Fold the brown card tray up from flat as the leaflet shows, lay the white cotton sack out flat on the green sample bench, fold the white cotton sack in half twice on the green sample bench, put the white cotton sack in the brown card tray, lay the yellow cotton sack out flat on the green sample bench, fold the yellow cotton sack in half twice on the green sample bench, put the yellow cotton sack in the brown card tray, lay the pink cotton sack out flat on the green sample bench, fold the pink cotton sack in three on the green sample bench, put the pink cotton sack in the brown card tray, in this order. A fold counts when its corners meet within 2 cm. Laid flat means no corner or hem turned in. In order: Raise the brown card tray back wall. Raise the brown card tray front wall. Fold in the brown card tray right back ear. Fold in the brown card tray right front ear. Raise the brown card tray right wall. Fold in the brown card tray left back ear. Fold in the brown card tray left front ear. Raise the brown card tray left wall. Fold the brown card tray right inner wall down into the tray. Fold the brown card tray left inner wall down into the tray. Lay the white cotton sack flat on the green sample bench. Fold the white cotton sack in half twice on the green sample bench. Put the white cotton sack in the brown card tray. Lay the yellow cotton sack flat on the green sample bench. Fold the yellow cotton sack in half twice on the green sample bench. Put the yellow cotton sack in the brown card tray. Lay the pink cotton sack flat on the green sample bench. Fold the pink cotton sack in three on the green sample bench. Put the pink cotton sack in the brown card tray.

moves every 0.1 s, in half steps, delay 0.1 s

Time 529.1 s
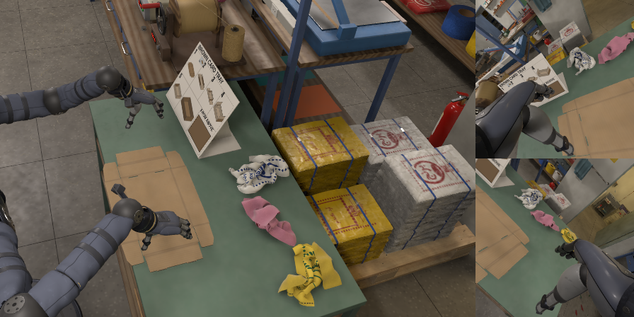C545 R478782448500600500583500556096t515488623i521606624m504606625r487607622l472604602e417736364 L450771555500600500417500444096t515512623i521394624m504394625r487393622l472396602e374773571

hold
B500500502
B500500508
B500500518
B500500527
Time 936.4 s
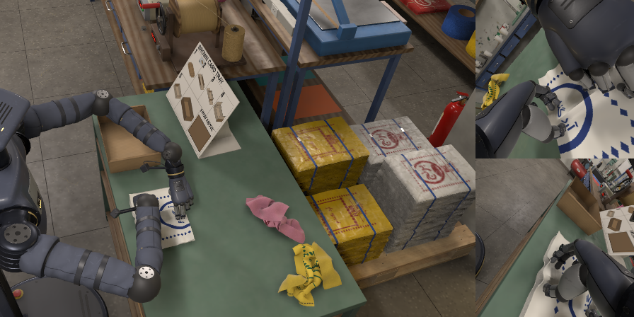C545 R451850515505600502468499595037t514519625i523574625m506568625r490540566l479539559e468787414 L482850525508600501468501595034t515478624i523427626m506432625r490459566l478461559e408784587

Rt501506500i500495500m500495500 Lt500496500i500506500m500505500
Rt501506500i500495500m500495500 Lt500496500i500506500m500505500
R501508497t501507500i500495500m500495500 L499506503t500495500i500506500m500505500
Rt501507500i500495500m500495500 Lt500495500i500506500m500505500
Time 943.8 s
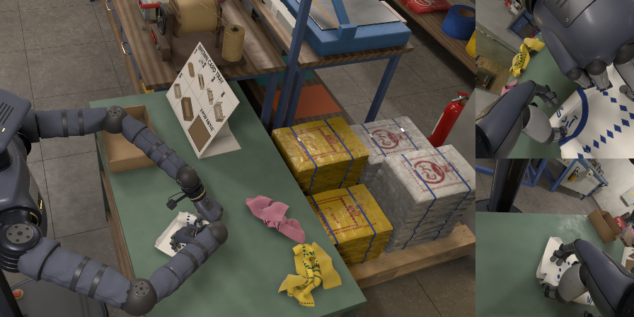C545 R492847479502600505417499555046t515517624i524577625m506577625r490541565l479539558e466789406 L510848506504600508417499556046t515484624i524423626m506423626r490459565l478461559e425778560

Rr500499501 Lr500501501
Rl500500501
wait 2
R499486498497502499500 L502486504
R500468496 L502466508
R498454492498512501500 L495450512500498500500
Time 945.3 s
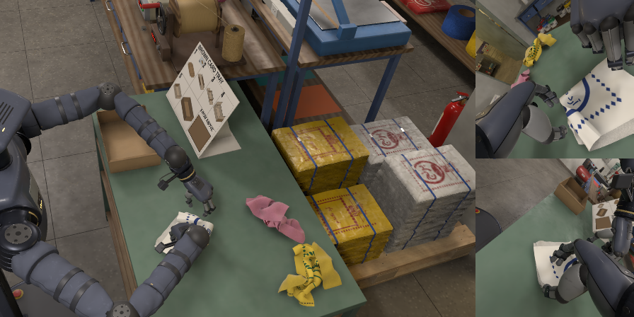C545 R487833474501600500466501594046t515517624i524577625m506577625r490540566l479539560e458781386 L499833517501600507411498546045t515483624i524423626m506423626r490460566l478461559e418764573

R484488486497554504500 L468488530497490504500
R486488485497554504500 L468488530499490503500
R486486485498554501500 L467488528499488503500
R485486483498554501500 L465488529497488504500
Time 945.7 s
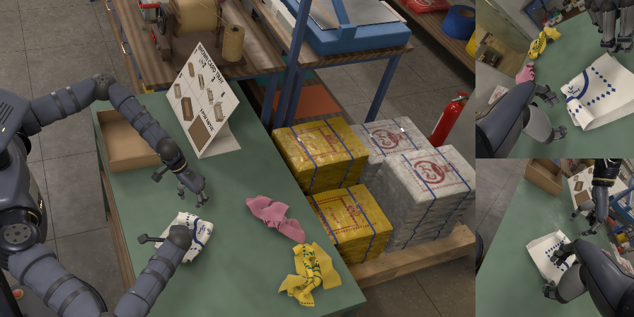C545 R484831470499600498506502600046t515517624i524577625m506577625r490540566l479539560e452778377 L492831523498600505408497539045t515483624i524423626m506423626r490460566l478461559e413761581

R485486483499554503500 L465486529497490504500e472478528
R486488485497554504500 L467486528499490503500
R486488485497554504500 L467486528500490504500
R486486485499554503500e488484486 L468488530498490505500
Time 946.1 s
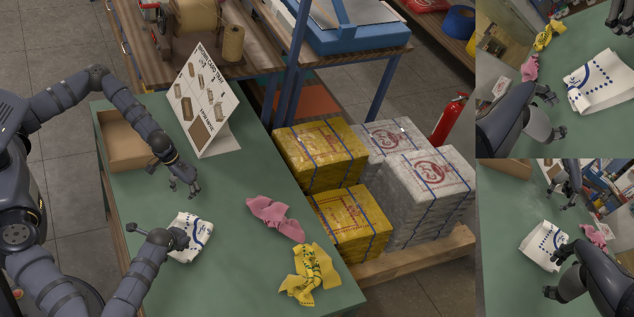C545 R481828467497600498540503591046t515517624i524577625m506577625r490540566l479539560e447776370 L486828529497600504405496532045t515483624i524423626m506423626r490460566l478461559e407757587

R486486485498554501500e491488491 L468486530497490504500
R486488485496554502500e500494500 L467486528499490503500
R486488485497556504500 L467486528499490503500
R489488488499548503500 L472490523499492503500
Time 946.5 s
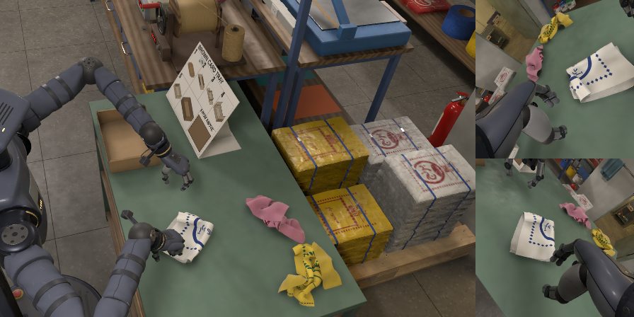C545 R477825463494600498577505564046t515517624i524577625m506577625r490540566l479539560e445774369 L477825536494600502403493523045t515483624i524423626m506423626r490460566l478461559e400754593

R491492491499534503500 L479492520499494503500
R493496495498520501500 L488496511499496503500
L496498502
hold
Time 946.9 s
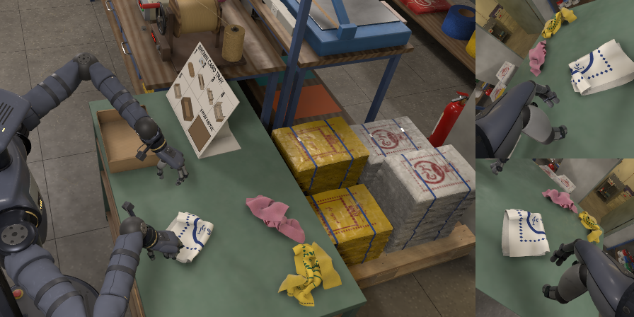C545 R475823462493600499589506545046t515517624i524577625m506577625r490540566l479539560e446774370 L473824539492600501402492520045t515483624i524423626m506423626r490460566l478461559e396753596

hold
R506504495501492502500 L501508479499504498500t500499500i500502500m500502500
R514506488501484502500 L501516457501506497500t500495499m500503499
R522508482503476501500 L501526432501510497500t500499500i500501500m500501500e540506468
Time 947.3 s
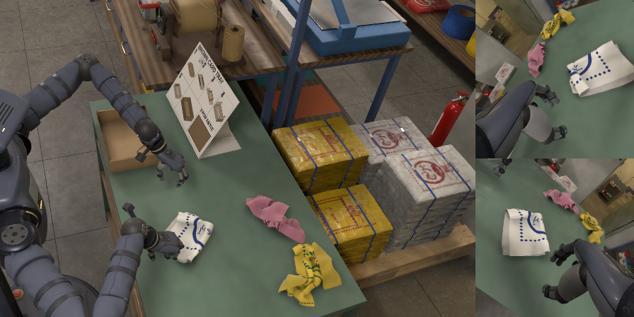C545 R476824461493600499587507549046t515517624i524577625m506577625r490540566l479539560e446774369 L474825536493600500403493521044t515482624i524424626m506424626r490460566l478461559e396753596

R530510476504470500500 L504534415500514496500e547508460
R532512475504468500500 L504538406498516496500
R532512475504468498500 L504538406498516496500
R530512476505466497500 L504538406500516496500
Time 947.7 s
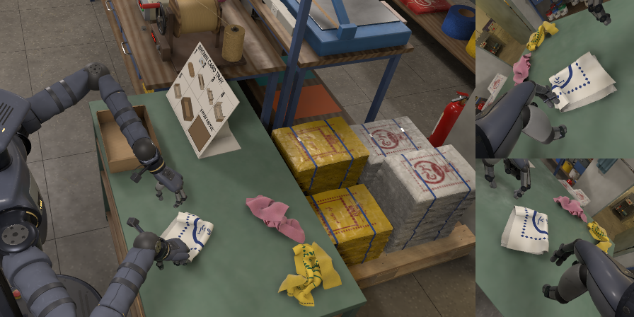C545 R482826456492600500574506567046t515517624i524577625m506577625r490540566l479539560e440774364 L474832518495600501405495531042t515482624i524424626m506425626r490460566l478461559e406756588

R530512476506466499500 L504538406500516496500e551526441
R532512475504468500500 L505536408498516496500e543526444
R529510478504470498500 L504536415498514496500e539530444
R520508486504478498500 L501536441498510496500
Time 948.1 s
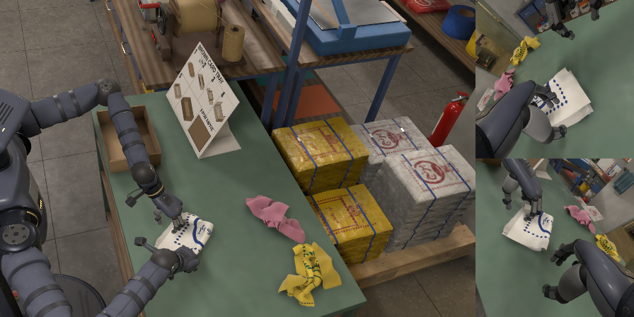C545 R489829450493600502556503583046t515517624i524577625m506577625r490540566l479539560e437775362 L475840498498600501409497542042t515482624i524424626m506425626r490460566l478461559e417762576

R512502492502488499500 L500534469
R505500497 L499532489499502498500
L498532496
R498500501 L500526500
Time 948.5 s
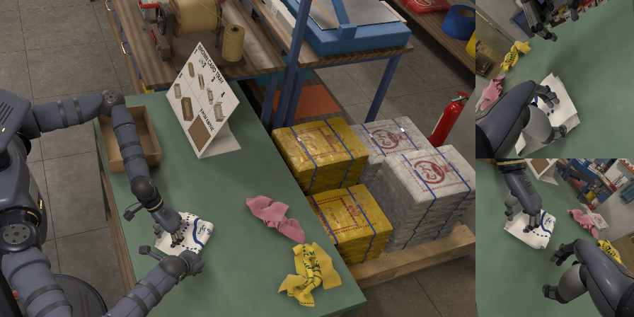C545 R492830449493600502549501587046t515517624i524577625m506577625r490540566l479539560e437775362 L475848491499600501411499546042t515482624i524424626m506425626r490460566l478461559e421768569

L500518500
L499510503
hold
hold
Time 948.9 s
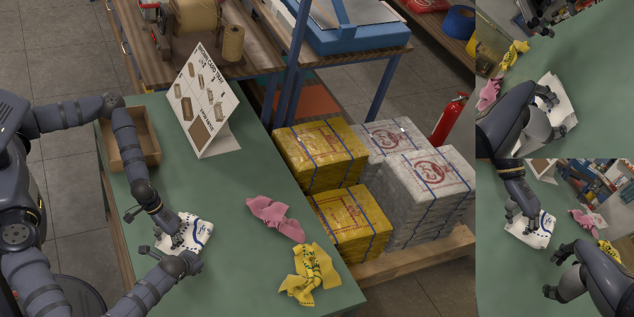C545 R491830449493600502549501587046t515517624i524577625m506577625r490540566l479539560e437775362 L476850491500600500411500546042t515482624i524425625m506425625r490460566l478461559e421771569

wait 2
Lt500496500i500504500m500504500
L497508504t500495500i500505500m500505500
L494508505m500505500
L491508505t500496500i500505500m500505500
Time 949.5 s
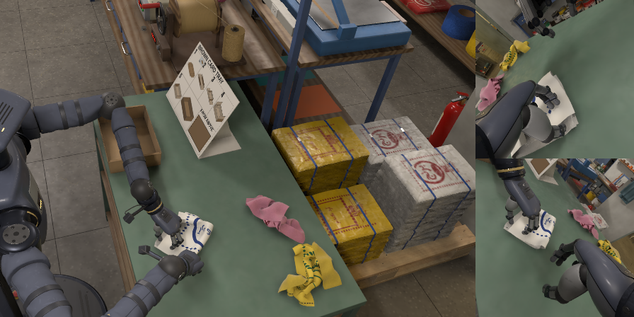C545 R491830449493600502549501587046t515517624i524577625m506577625r490540566l479539560e437775362 L476850491500600500411500546035t515478624i524428625m506429625r490460566l478461559e421771569

L491508505t500496500i500504500m500504500
L492508506t500496499i500501500m500502499
L494508505t500491498i499503499m500504498r500499498l501500498
L494506505t501489497i499505499m500505498r500500497
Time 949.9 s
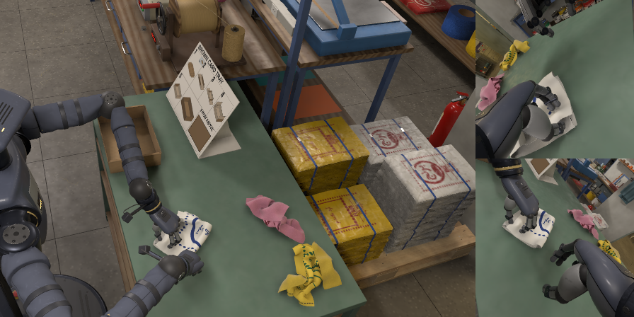C545 R491830449493600502549501587046t515517624i524577625m506577625r490540566l479539560e437775362 L474850491500600500411500546027t515474624i524431625m506432625r490460566l478461559e420771570

Lr500500497l501500497
Lr500500497
Lt500498500i500502500m500502500r500500497l501500498
Lr500500497l500500498
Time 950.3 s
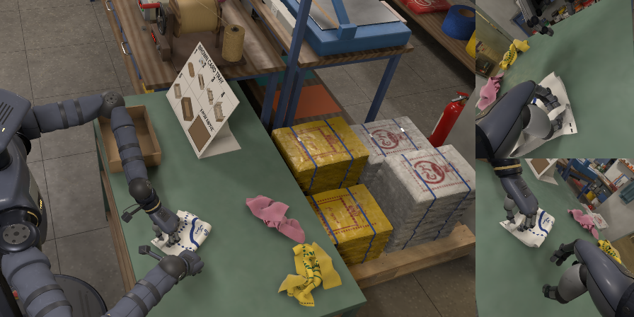C545 R491830449493600502549501587046t515517624i524577625m506577625r490540566l479539560e437775362 L474850492500600500411500546012t516464622i523437624m506437623r490460562l479461556e420771571

Lt499500501r500500497l500500498
Lt499502501m500500501l500500498
Lt499503501i501499501r500499498l500499498
Lt500503501r500498500l500499499
L498506501t500503501l500499501
Lr500500502l500500502
Lr500500503l501500503
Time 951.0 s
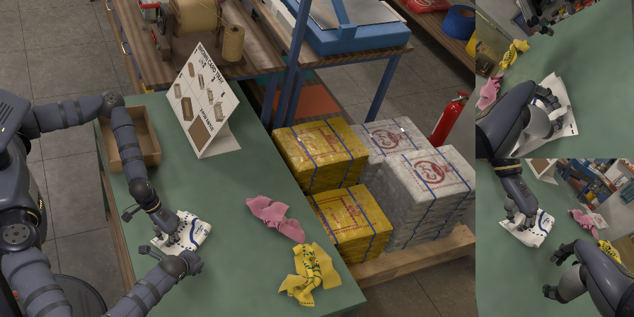C545 R491830449493600502549501587046t515517624i524577625m506577625r490540566l479539560e437775362 L474850492500600500411500546015t515467623i523438624m506438624r490458559l478460554e420771571

Lr500501503l501501502
Lt500502501i500498501m500499501
L498506501t500506501i500495501m500495501r500500502l500500502
L500506500t500511501i500490501m500490501r500500502l500500502
L502506499t500512500i501487501m500488500r500500502
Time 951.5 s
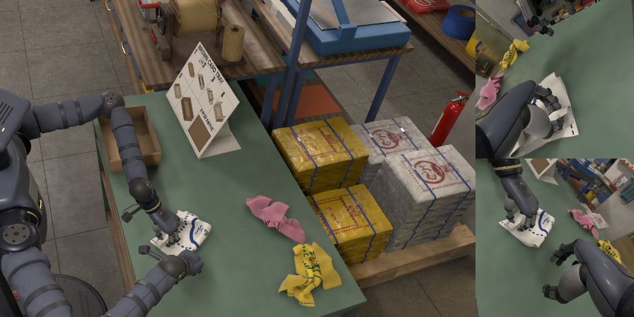C545 R491830449493600502549501587046t515517624i524577625m506577625r490540566l479539560e437775362 L474850492500600500411500546017t515469624i523438624m506437625r490459563l479460556e420771571

L504506498t500511500i501487501m500489500r500500502l500500502
L505506497i501489501m500492501r500500502
L505506497t500502500i500491501m500495501
L504506500l500501501
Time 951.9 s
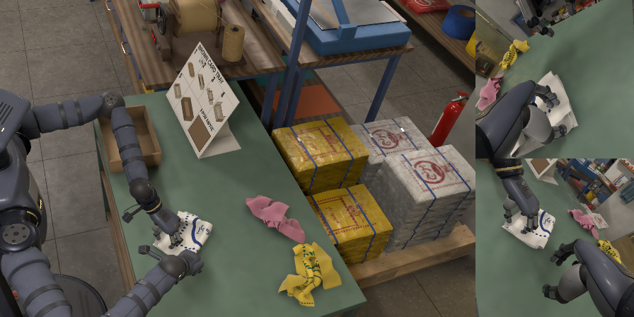C545 R491830449493600502549501587046t515517624i524577625m506577625r490540566l479539560e437775362 L475850491500600500411500546042t515482624i524427625m506424625r490459565l479460559e421771570

L503508501
hold
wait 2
Lt500495499i500501500m500502499l501500499
Lt500491499i500504500m500504499r500500497l501499498
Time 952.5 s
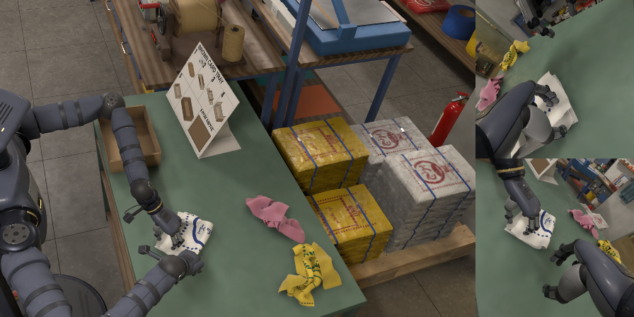C545 R491830449493600502549501587046t515517624i524577625m506577625r490540566l479539560e437775362 L476850491500600500411500546044t515482624i523423625m506422625r490459566l478461560e421771569

Lt501489499i500505500m500506499l501500497
Lr500500497l501500497
Lt500497500i500504500r500500497
Lm500502500r500500497l500500497
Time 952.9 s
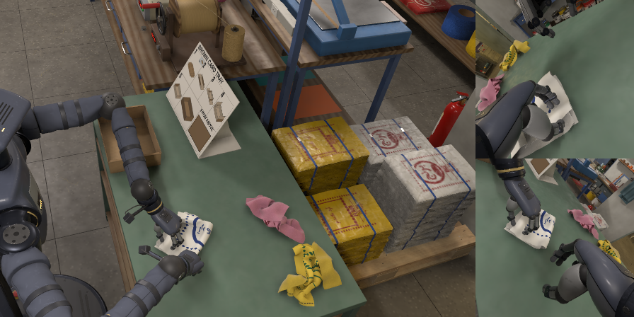C545 R491830449493600502549501587046t515517624i524577625m506577625r490540566l479539560e437775362 L476850491500600500411500546029t516471623i524427625m506428624r490459563l479461557e421771569

Lt499501500i500503500r500500497
Lr499499498l500499499
L496504502t500501500
L496500502t500505501i500499501m500497501r500500502l500500501e501490497
L498494501t500510501i500495500m500494501r500501504l500500502e501486497
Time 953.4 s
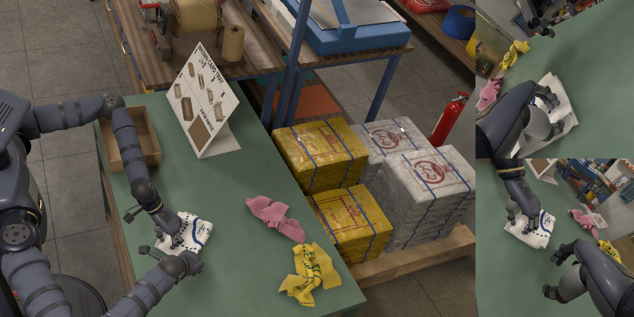C545 R491830449493600502549501587046t515517624i524577625m506577625r490540566l479539560e437775362 L476850491500600500411500546028t515472623i524429625m506430624r490459560l479460554e421771569

L498490501500500500500t500511501i500494500m500494501r500500504
L500488500499500498500t500507500i500494500m500496500r500499503l500500502
L499494498497500495500i500498500r500500502l500500502
L500498496496500493500r500500502
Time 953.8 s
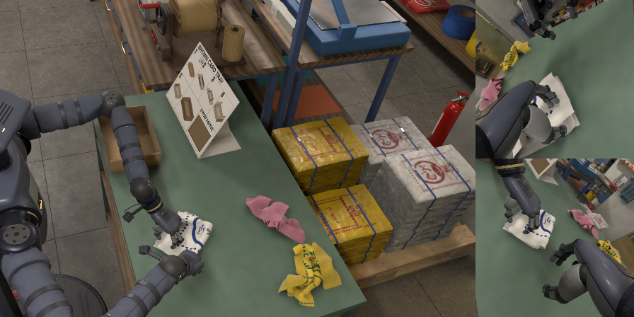C545 R491830449493600502549501587046t515517624i524577625m506577625r490540566l479539560e437775362 L475848491500600500411500546044t515483625i524423625m506423625r490459564l479460557e421770570

L498502496497500495500l500500502
L499504498497500495500r500500501
L499510498
L499512498
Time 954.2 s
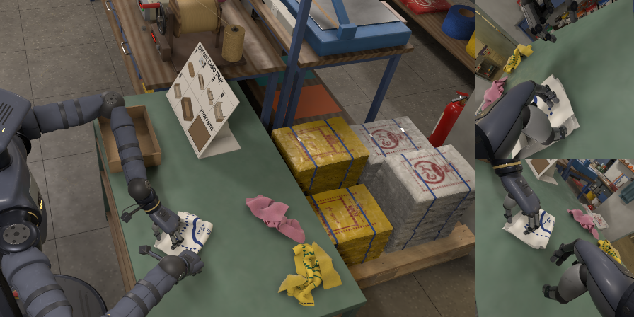C545 R491830449493600502549501587046t515517624i524577625m506577625r490540566l479539560e437775362 L476849490505600498411505546046t515483624i524423625m506423625r490459566l478461559e420772571

L500510500
L500508500
hold
hold
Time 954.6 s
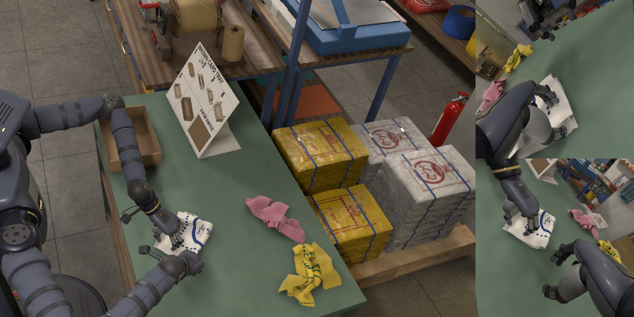C545 R491830449493600502549501587046t515517624i524577625m506577625r490540566l479539560e437775362 L475850490505600497411506546046t515483624i524423625m506423625r490459566l478461559e420773571

hold
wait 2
L499504503497500495500
L499504503495500491500
Lt500501501
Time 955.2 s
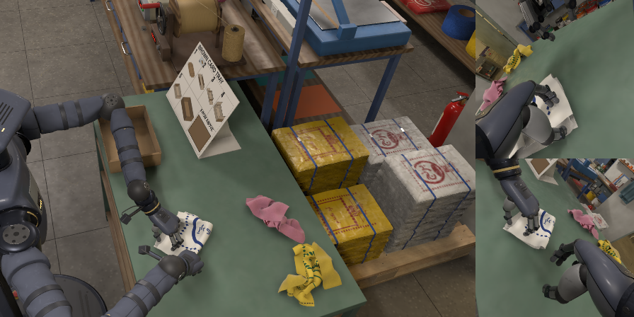C545 R491830449493600502549501587046t515517624i524577625m506577625r490540566l479539560e437775362 L475850490506600497411507546046t515484624i524423625m506423625r490459566l478461559e420774571

L498506501
hold
hold
L494508505t500496500i500504500m500504500
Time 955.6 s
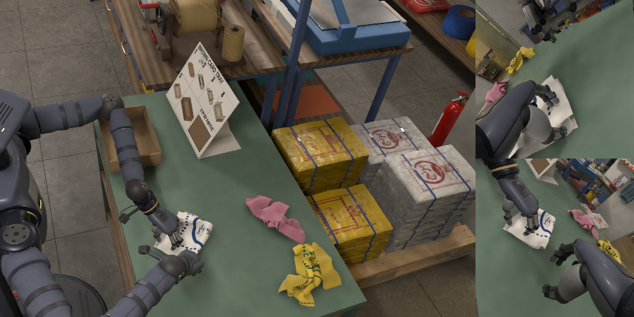C545 R491830449493600502549501587046t515517624i524577625m506577625r490540566l479539560e437775362 L475850490509600496411510546046t515484625i524423625m506423625r490459566l478461559e419775572

L488508508t501495500i500505500m500505500
Lt500495500i500505500m500505500
Lt500496500i500502500m500502500
Lt501484496i499508499m500507498r500500498l501500499
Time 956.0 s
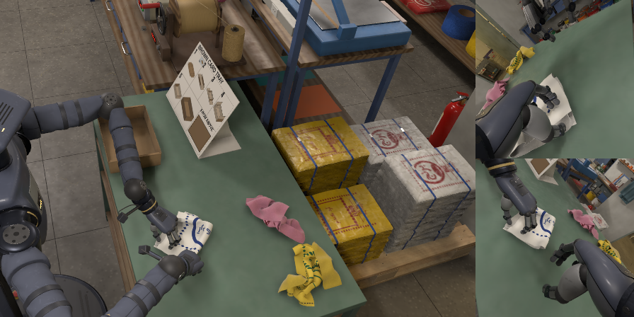C545 R491830449493600502549501587046t515517624i524577625m506577625r490540566l479539560e437775362 L474850491509600496411510546035t515478624i524427625m506427625r490459566l478461559e419775574

Lt501496499i500502500m500502500r500501500l501500500
Lt501490498i500506499m500506499r500500498l501500498
Lt501491498i500507499m500506499r500500497l500500497
L498502501t500494499i500505499m500505499
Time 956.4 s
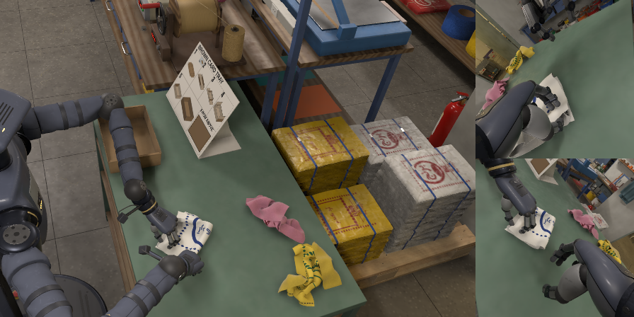C545 R491830449493600502549501587046t515517624i524577625m506577625r490540566l479539560e437775362 L474850491509600495412510546022t516469623i523432625m506432624r490460565l479461559e418776574

Lt500499500r500500497l501500498
Lt499503501r500500497l501499498
Lt499504502i500499501m500500501l500499498
Lr500499498
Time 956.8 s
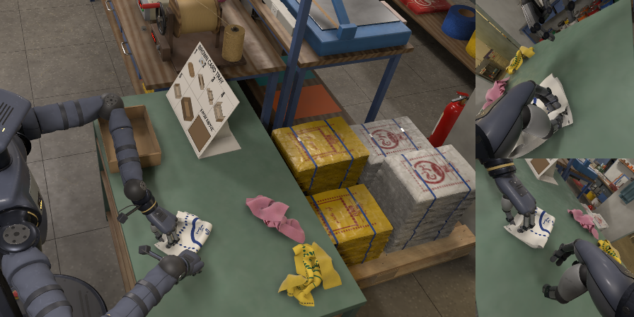C545 R491830449493600502549501587046t515517624i524577625m506577625r490540566l479539560e437775362 L474850491509600495412510546013t516465622i523437624m506436624r490460560l479460555e418776574

Lt500503501i500499501m500499501
Lt500507501i500496501m500496501r500500502l500500501
L501498502t500512501i500492500m500492500l501502503
L500496500t500514501i500490500m500491500r500501506l501502504
L500488500t500512501i500492500e503486496
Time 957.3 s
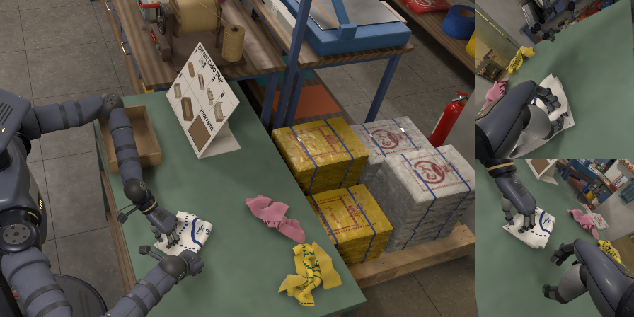C545 R491830449493600502549501587046t515517624i524577625m506577625r490540566l479539560e437775362 L474850491509600495412510546023t515470624i523433625m506432625r490460561l479460555e418776574

L500476500t500509500r500499503l500500502e502478499
R496502502502500499500 L499466503t500504500i500499500r500500501e496470506
R488510508505504497500 L500460509501498502500t499500500l500500501
R474526515506512495500 L501462520499498507500t500498500l500500501
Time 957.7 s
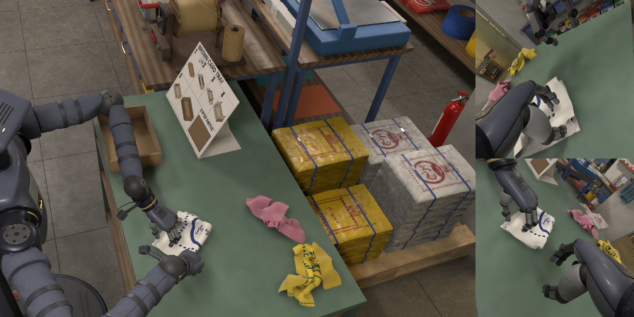C545 R491830449494600503549501587046t515517624i524577625m506577625r490540566l479539560e437775362 L474846491509600496412510546042t515483624i523425625m506426625r491460565l479461558e418771574

R455542527511520490500 L502468530497496513500
R444550535516524487500 L502472539498494514500
R447544534517522489500 L501478538500494513500
R461532524512516492500 L501484529499496512500
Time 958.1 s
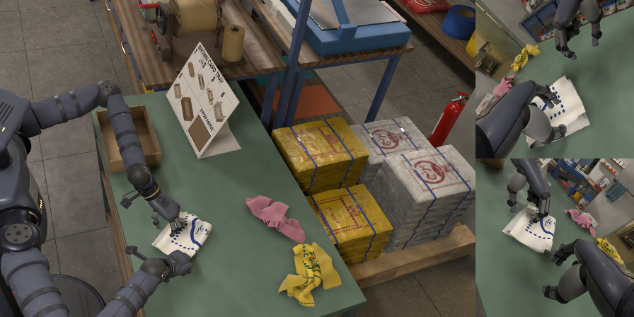C545 R483838455501599511560491580046t515517624i524577625m506577625r490540566l479539560e434777360 L474838497501600495410503543040t515481624i523425625m506426625r491460566l479461559e416764577

R481518512507508496500
R496506505 L500498504
hold
hold
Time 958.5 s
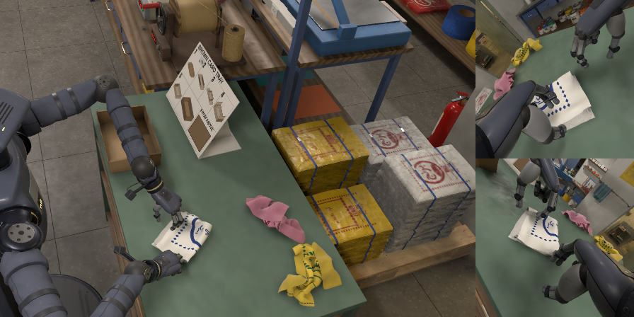C545 R478842458505598517565484574046t515517624i524577625m506577625r490540566l479539560e433778359 L474836501496600495409499541040t515481624i523425625m506426625r491460566l479461559e414761579

hold
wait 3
R500498500 L500504496t500496500i500504500m500504500
L498510492503502501500
L495516487505502502500t500496500i500504500m500504500
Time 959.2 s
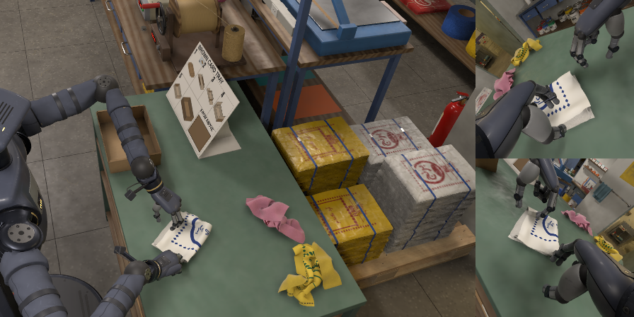C545 R478842459505598517565484574046t515517624i524577625m506577625r490540566l479539560e433778359 L474837500496600495409499541039t515480624i523426625m506427625r491460566l479461559e414761579

L495520485507502501500t500497500i500501500m500501500
R500500500 L494524483507502501500t501483496i500507499m500507498r499499498l500499499e515506477
L494524483505502502500t500495499i500502500m500502500r499500500l500499500e513502478
L495520482505504502500t501483495i499509498m500509497r500500498l500500498
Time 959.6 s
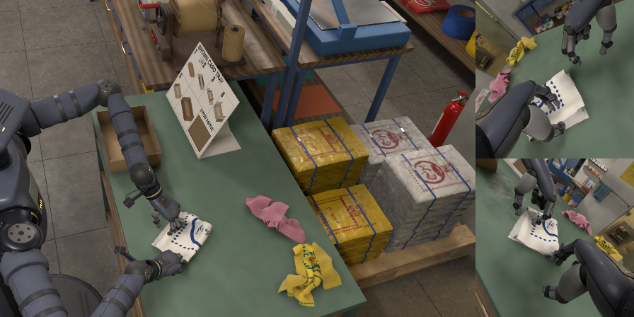C545 R478842458505598517565484574046t515517624i524577625m506577625r490540566l479539560e433778359 L473841497495600499410496542027t515473624i523431625m506431625r490460565l479461559e417763575

L496520484504504500500t499508502i500498501m500497501r500500501l500500501
L498522487504502500500
L500520496i501495501
L501518497t500505501m500498501r500500501
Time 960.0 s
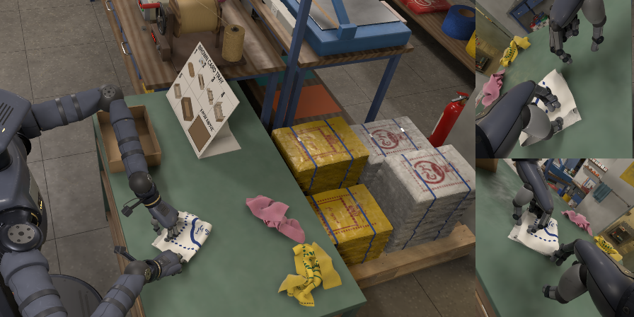C545 R478842459505598517565484574046t515517624i524577625m506577625r490540566l479539560e433779359 L472846494495600503411494544022t515470623i523433625m506433624r490460565l478461559e420764571

L504518498
L502516499
L500510500
L500506500
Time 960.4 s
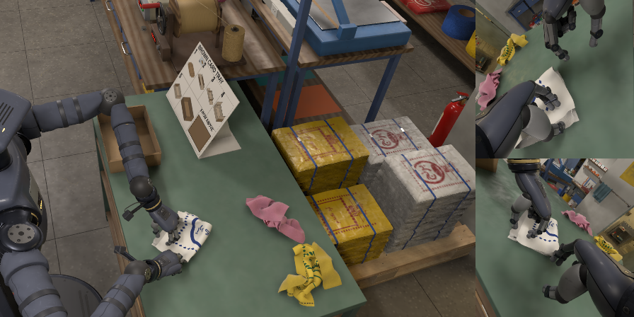C545 R478842459505598517565484574046t515517624i524577625m506577625r490540566l479539560e433779359 L472850494494600504411493544029t515475624i524431625m506431625r490460566l478461560e421767570

hold
hold
Li500499501
L500502500
L500498500i500498501
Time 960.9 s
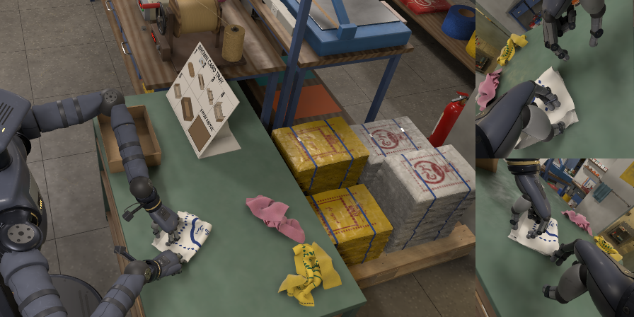C545 R478842459505598517565484574046t515517624i524577625m506577625r490540566l479539560e433779359 L473850494495600503410494544028t515475624i524432625m506432625r490460566l478461560e421768570

L500492500
L504486495502500504500
L512482489504500507500
L520488481506500512500
